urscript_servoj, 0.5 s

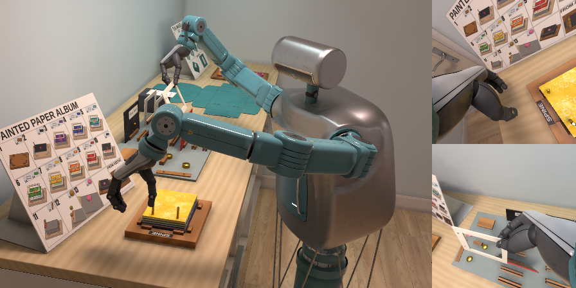R joints 126 83 -68 103 108 -98 79, 460 -373 241, -1 71 -71, 76 -46 -47, 0, tips 15 42 124, 21 53 125, 5 54 125. L joints 121 30 -94 51 96 -76 4, 703 261 122, -19 6 -98, -93 30 20, 50, tips 15 -14 124, 21 -79 125, 4 -79 125. Torso joints 158. Base. Camera 933 1384 717, -32 -88 -35, -95 31 9
servoj([2.1935, 1.4535, -1.1802, 1.8013, 1.8906, -1.7042, 1.3753]) # right
rq_move(255) # right
set_thumb([0.015, 0.042, 0.124]) # right
set_index([0.021, 0.053, 0.125]) # right
set_middle([0.005, 0.054, 0.125]) # right
servoj([2.1190, 0.5250, -1.6382, 0.8932, 1.6811, -1.3291, 0.0663]) # left
rq_move(122) # left
set_thumb([0.015, -0.014, 0.124]) # left
set_index([0.021, -0.079, 0.125]) # left
set_middle([0.004, -0.079, 0.125]) # left
set_torso([0.158])
set_base([0.000, 0.000, 0.0000])

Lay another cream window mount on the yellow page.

servoj([2.2315, 1.2184, -1.3501, 1.8018, 1.9956, -1.6393, 1.6955]) # right
set_thumb([0.021, 0.078, 0.103]) # right
set_index([0.019, 0.030, 0.112]) # right
set_middle([0.005, 0.042, 0.117]) # right
servoj([2.1365, 0.5255, -1.6671, 0.8953, 1.7053, -1.3210, 0.0659]) # left
set_torso([0.155])
